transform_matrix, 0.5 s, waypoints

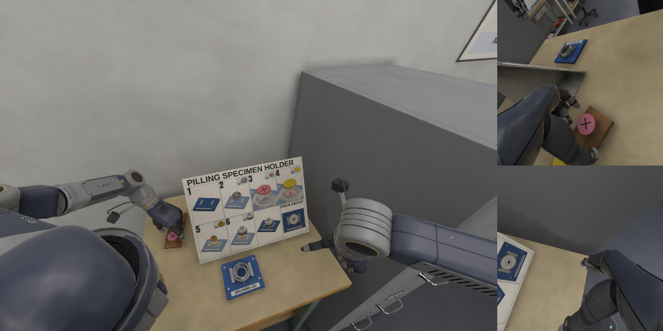R 408 -17 183, 2 46 -89, 52 -76 -39, 96, tips 15 -12 123, 21 106 124, 4 106 125, -13 107 122, -28 104 102. L 296 467 40, 0 0 -100, -15 99 0, 50, tips 15 -2 124, 15 -91 126, 6 -44 74, -10 -40 66, -21 -39 60. Base. Camera 108 43 652, 69 38 -62, 48 -88 0
right matrix: 0.855 0.518 0.015 0.408 0.452 -0.761 0.465 -0.017 0.252 -0.391 -0.885 0.183; gripper: 0.096; thumb: 0.015 -0.012 0.123; index: 0.021 0.106 0.124; middle: 0.004 0.106 0.125; ring: -0.013 0.107 0.122; little: -0.028 0.104 0.102
left matrix: -0.989 -0.150 -0.001 0.296 -0.150 0.989 0.002 0.467 0.000 0.002 -1.000 0.040; gripper: 0.050; thumb: 0.015 -0.002 0.124; index: 0.015 -0.091 0.126; middle: 0.006 -0.044 0.074; ring: -0.010 -0.040 0.066; little: -0.021 -0.039 0.060
base: 0.000 0.000 0.000

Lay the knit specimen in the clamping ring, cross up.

left matrix: -0.988 -0.153 -0.001 0.296 -0.153 0.988 0.005 0.464 0.001 0.005 -1.000 0.020; gripper: 0.032; thumb: 0.016 -0.015 0.107; index: 0.015 -0.079 0.108; middle: 0.006 -0.043 0.074; ring: -0.010 -0.040 0.067; little: -0.021 -0.038 0.060
